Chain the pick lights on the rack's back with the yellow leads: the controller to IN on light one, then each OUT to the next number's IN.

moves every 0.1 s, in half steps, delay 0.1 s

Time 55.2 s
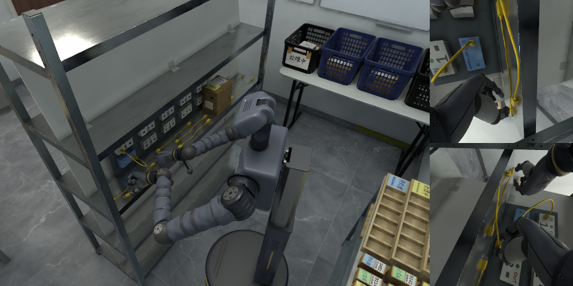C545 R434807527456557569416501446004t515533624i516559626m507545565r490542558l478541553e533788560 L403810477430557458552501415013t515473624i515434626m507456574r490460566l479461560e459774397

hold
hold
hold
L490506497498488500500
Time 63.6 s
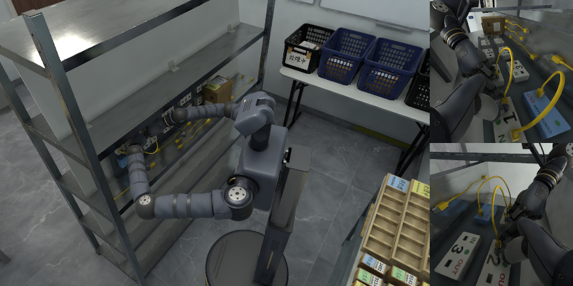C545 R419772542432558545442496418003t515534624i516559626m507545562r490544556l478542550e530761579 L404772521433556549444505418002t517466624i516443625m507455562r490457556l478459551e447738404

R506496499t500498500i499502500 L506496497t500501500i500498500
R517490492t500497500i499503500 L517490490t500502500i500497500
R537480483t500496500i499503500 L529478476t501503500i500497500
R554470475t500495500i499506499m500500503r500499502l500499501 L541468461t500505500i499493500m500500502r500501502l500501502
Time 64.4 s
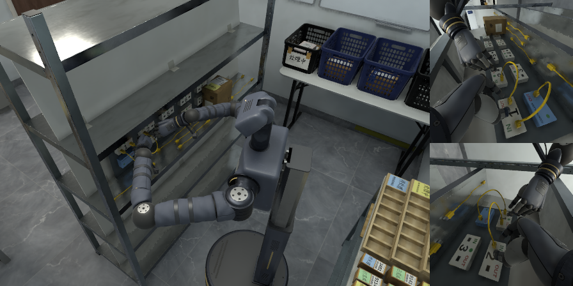C545 R436766537436557551435495424013t515527624i515567625m507544568r490541560l478540554e537761582 L414766508429556542452504412014t516473624i515433626m507456568r490459560l478460555e447731391

R554534473500538500500m500499504r500499505l500499504 L504510426498474500500m500500505
R548540472500540500500r500500502l500500502 L501514428498476500500m500500502l500500502
R540542475502538502500r500500502 L499520433498478500500m500500502r500500502l500500502
R529546478502538502500m499501502 L498526439498480500500
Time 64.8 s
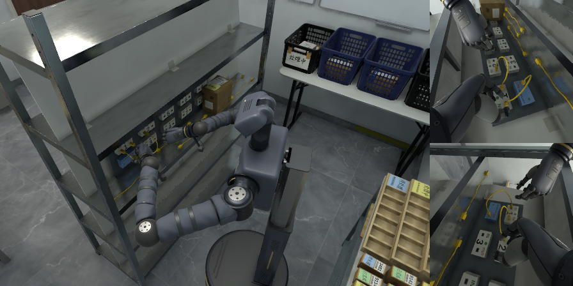C545 R448774532451557566417495444012t515527624i515567625m507542572r490540565l478539559e535770577 L414769491422557527470504405013t515473624i515433626m506456573r490461564l478460557e451738378

R523548479500538500500 L497528445498480500500r500499501
R517548480500538500500e465542445 L495532447498482500500r500499501l500500501
R510548483502538500500m500501501e467536445 L493534447498484500500
R504546484502538502500e469534443 L490536450498484500500
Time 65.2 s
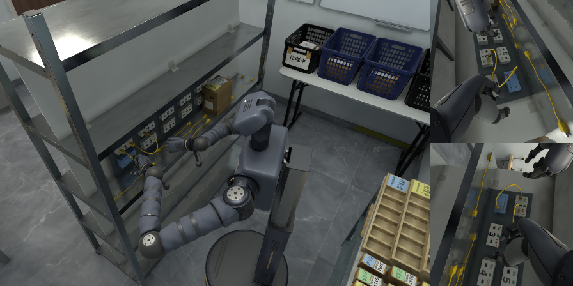C545 R453784528471557577405493470013t515527624i515567625m506543573r490540566l478539559e529781566 L413775478420557515483503401013t515473624i515433626m506456574r490460566l478460559e455744369

R496544487500538502500 L488536454498486502500l501501501
R487542490500538502500 L488534456498486502500
R479540493500538500500e472526434 L490534456500486500500
R469538494500538500500 L492536457500488500500
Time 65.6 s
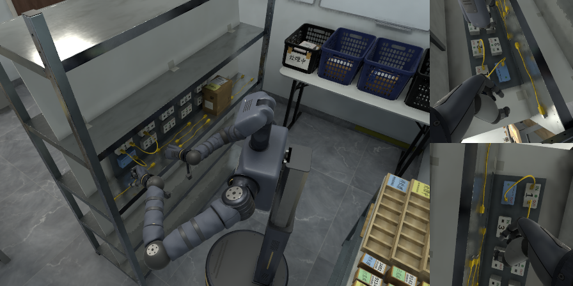C545 R453794526494556582400492499013t515527624i515567625m506544574r490540566l478539559e523788553 L411783468418557505494502400013t515473624i515433626m506456574r490460566l479461560e459748363

R460538495500536502500 L492538457498488500500
R450536495502536502500 L490538456498488500500
R438534496500536502500 L489536458498488500500
R428530497500536502500 L489536460500488500500
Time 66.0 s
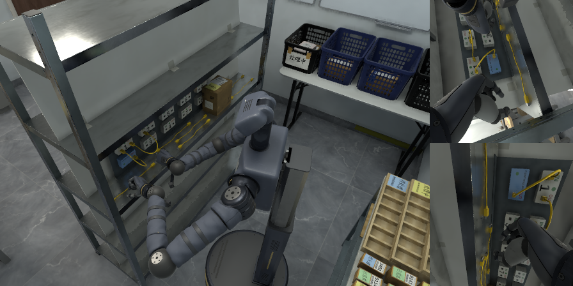C545 R444802525518556581404491527013t515527624i515567625m506544574r490540566l478539559e515790538 L409791458418557498504501400013t515473624i515433626m506456574r490460566l479461560e464752358

R424526498500534502500 L489534462500490500500
R430520497500528502500e436450437 L492528467498492500500
R436514500500522502500e436438449 L495522473500492500500
R439510502500518502500e443432444 L495520477500494500500e508500489
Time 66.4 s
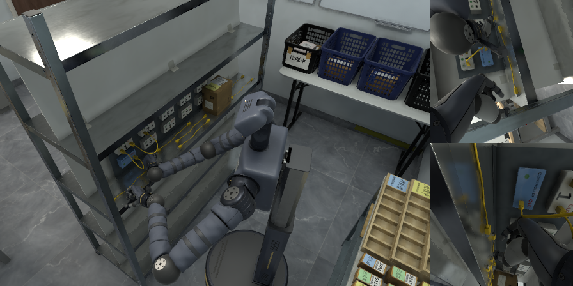C545 R427808524538556574415490552013t515527624i515567625m506544574r490540566l478540559e498779518 L407798449419557491512501401013t515473624i515433626m506456574r490460566l479461560e468755353

R461508503498512502500e463452457 L498514484498496500500
R485502504e488482486
R497502506498502502500 L502500502
L499498504500500500500
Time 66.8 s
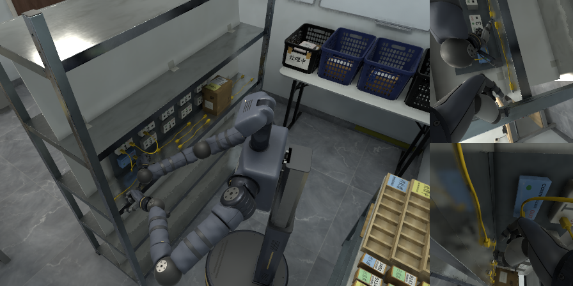C545 R422809523542557571418490556013t515527624i515567625m506544574r490540566l478540559e493773512 L407800446419557489514500401013t515473624i515433626m506456574r490460566l479461560e469755352

R499500506
hold
hold
R499516508500504500500i500499500
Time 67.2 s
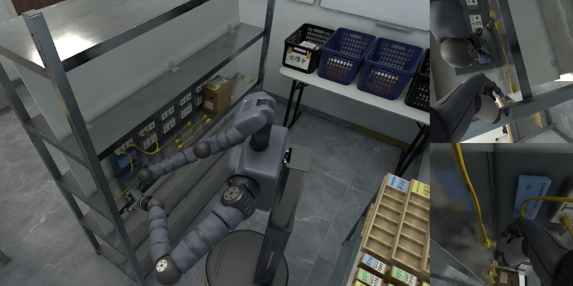C545 R422809523541557571418489556013t515527624i515566625m506544574r490540566l478540559e493773513 L406800446419557489514500401013t515473624i515433626m506456574r490460566l479461560e469755352

R501534510m500500501e493492493
R501538508498504498500e493490493
R501532508e495494491
R501524504
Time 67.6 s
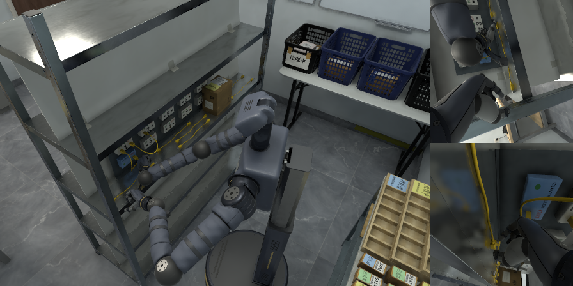C545 R422814524542557571419488557012t515527624i515566625m506544575r490540566l478540559e492772511 L407800446419557489514500401013t515473624i515433626m506456574r490460566l479461560e469755352

Ri500501500 L498502502
hold
R501508506
Rm499500499
Rt500504500i500496500
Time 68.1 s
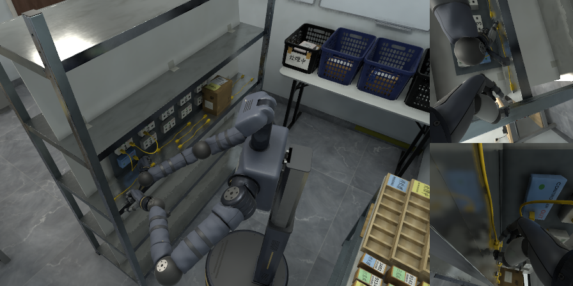C545 R422815524541558570419488557013t515527624i515566625m506544575r490540566l478540559e493772511 L407800446419557489514500401013t515473624i515433626m506456574r490460566l479461560e469755352

Ri500495500m500500499
Rt500504500i500495500
Rt500504500i500494500
Rt500504500i501495500
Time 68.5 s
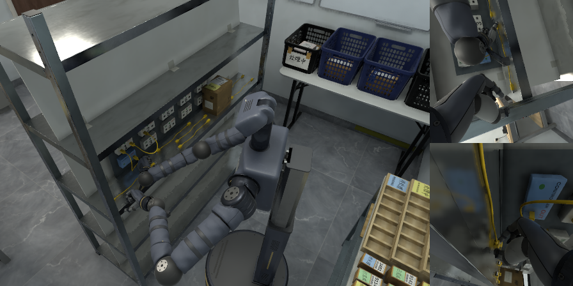C545 R422815524541558570419488557006t515531624i515562626m506544574r490540566l478540559e493772511 L407800446419557489514500401013t515473624i515433626m506456574r490460566l479461560e469755352

Rt500504500i501494500
Rt501504499i501494498
Rt501510497i502488496m500500498r500500498l501500498
Rt502516495i503483494m500500497r500500497
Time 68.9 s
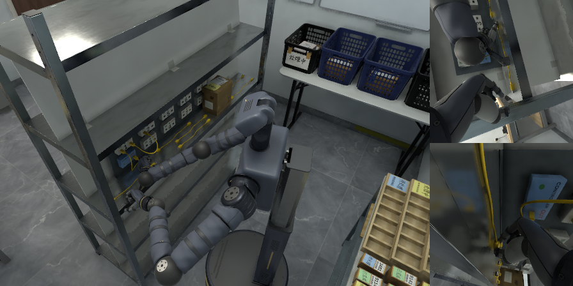C545 R422815524541558570419488557004t515532625i516559626m506544574r490540566l478540559e493772511 L407800446419557489514500401013t515473624i515433626m506456574r490460566l479461560e469755352

Rm500500497l501500497
Rm500500497r500500497
Ri502484494m500500497r500500497l500500498
Rm500500497r500500497l500500498
R501498506
